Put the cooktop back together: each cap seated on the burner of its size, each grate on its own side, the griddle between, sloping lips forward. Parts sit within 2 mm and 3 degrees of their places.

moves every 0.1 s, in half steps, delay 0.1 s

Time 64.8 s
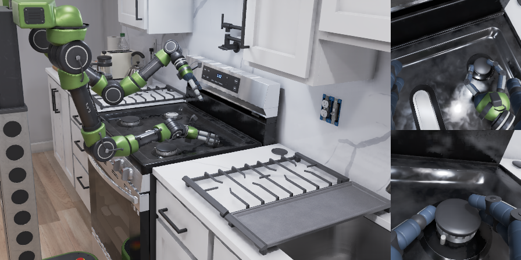C520 R525681729592530525533476409045t500468645i512524645m488536646e411662645 L508632747554584508508505400126t500575645i512426647m488426647e407634743

hold
Rt500505499m500490498
Rt500501500m500498500
Rt500498500i500501500m500502500
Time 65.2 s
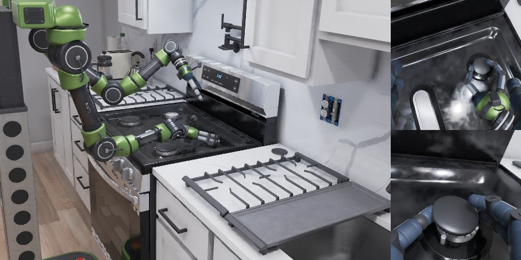C520 R525682729592529525533475409042t500470645i512524645m488535646e411661645 L508632747554584508508505400126t500575645i512426647m488426647e407634743

Rt500496500i500502500m500503500
Rt500495500i500504500m500504500
Rt500494500i500505500m500504500
Rt500492500i500514501m500507500
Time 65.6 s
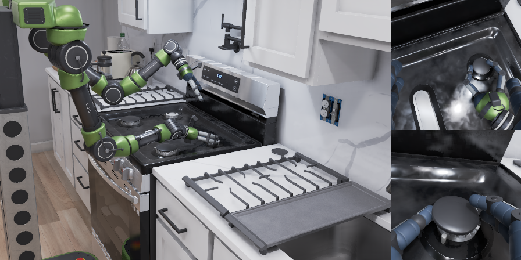C520 R525682729592530525533476409048t500466645i512525645m488539646e411662645 L508633747554584508508505400126t500575645i512426647m488426647e407634743

Ri500513501m500504500
R497498499i500511501m500500501
Rm500498500
Rt500499501
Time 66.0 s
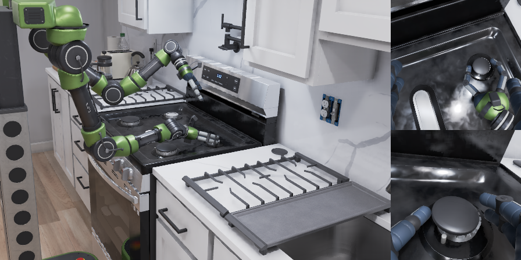C520 R525682729592530525533476409065t500459645i512538646m488543647e411662645 L508632747554584508508505400126t500575645i512426647m488426647e407634743

hold
hold
R499490498
R500484496
R502482493
